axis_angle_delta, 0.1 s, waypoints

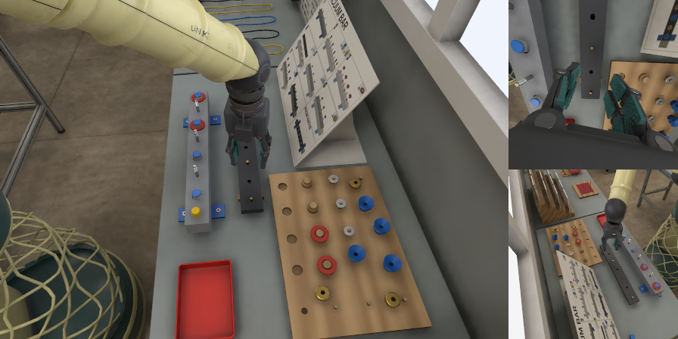R 716 -285 109, 0 1 -100, 74 -67 0, 51. Camera 485 -692 668, 31 52 -80, 84 -54 -3

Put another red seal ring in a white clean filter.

position: 2.2 -10.2 -1.1; rotation: -0.90 -0.43 0.00 0.5
